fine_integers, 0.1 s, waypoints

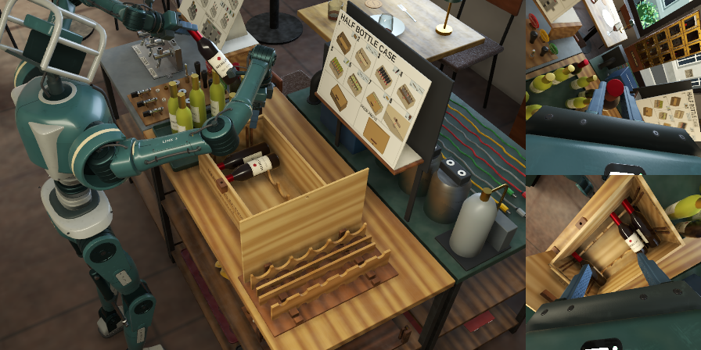R 524 -225 346, -15 5 -99, 57 82 -5, 82. L 519 116 481, 87 -2 -49, 34 -70 63, 26. Base. Camera -251 -1348 1483, 41 57 -72, 81 -59 0
52413,-22505,34618,-9021,-28391,15,8239,51882,11552,48096,22244,9196,12850,2637,0,0,0

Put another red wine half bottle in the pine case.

52506,-16333,37985,-10979,-26702,-2073,8239,49784,10350,48244,20669,9493,11787,1617,11,57,-5
